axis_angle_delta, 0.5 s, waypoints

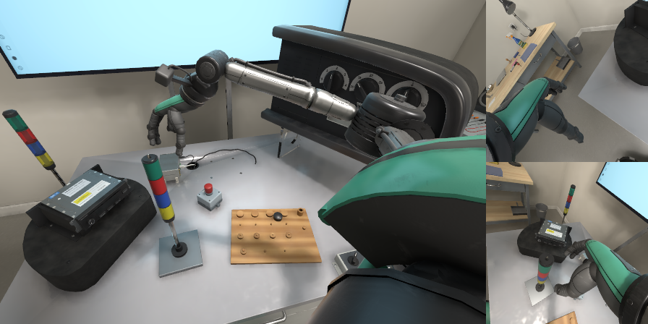R 518 -217 1190, -8 29 -95, 97 25 -1, 69, tips 15 7 124, 24 90 125, 7 92 125, -10 40 66, -21 39 60. L 449 280 1018, -1 0 -100, -82 -57 1, 96, tips 15 12 123, 21 -106 124, 4 -106 125, -13 -107 122, -28 -104 102. Base. Head -42 38. Camera 68 -58 1487, 58 -53 -62, -67 -74 0

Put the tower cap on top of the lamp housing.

right position: -5.1 -10.8 -12.4; rotation: -0.32 -0.04 -0.95 18.4; gripper: 4.7; thumb: 0.0 1.0 -0.1; index: 0.0 -1.4 0.0; middle: 0.0 -1.4 0.0; ring: 0.0 0.0 -0.1; little: 0.0 0.0 -0.1
left position: 0.0 0.0 0.0
base: 0.0 0.0 0.0
